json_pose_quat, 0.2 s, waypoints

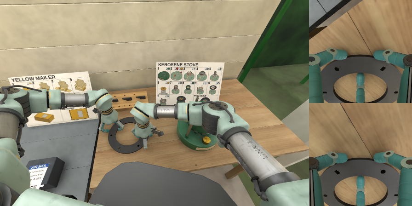R 420 135 7, 0 0 -100, -76 65 0, 59, tips 0 -37 139, 32 19 139, -32 19 139. L 456 334 7, 0 0 -100, 94 34 0, 59, tips 0 37 139, 33 -19 139, -32 -19 139. Base. Camera 105 19 639, 68 14 -72, 20 -98 0
{"right": {"position": [0.420, 0.135, 0.007], "rotation": [0.001, -0.417, 0.909, 0.000], "gripper": 0.059, "thumb": [0.000, -0.037, 0.139], "index": [0.032, 0.019, 0.139], "middle": [-0.032, 0.019, 0.139]}, "left": {"position": [0.456, 0.334, 0.007], "rotation": [0.003, -0.576, -0.817, -0.001], "gripper": 0.059, "thumb": [0.000, 0.037, 0.139], "index": [0.033, -0.019, 0.139], "middle": [-0.032, -0.019, 0.139]}, "base": [0.000, 0.000, 0.000]}

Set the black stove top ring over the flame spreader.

{"right": {"position": [0.420, 0.135, 0.006], "gripper": 0.051, "thumb": [0.000, -0.033, 0.135], "index": [0.028, 0.017, 0.133], "middle": [-0.028, 0.016, 0.133]}, "left": {"position": [0.456, 0.334, 0.006], "rotation": [0.003, -0.576, -0.817, 0.000], "gripper": 0.051, "thumb": [0.000, 0.034, 0.135], "index": [0.028, -0.017, 0.133], "middle": [-0.028, -0.016, 0.133]}}
